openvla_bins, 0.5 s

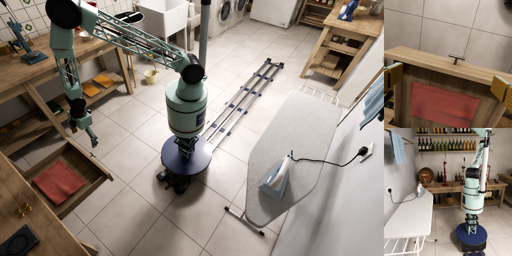R -726 78 1342, -23 69 69, 83 50 -23, 176. Base. Camera 1864, 2 -65 -76

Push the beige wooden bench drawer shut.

143 145 174 93 115 135 183 128 128 128
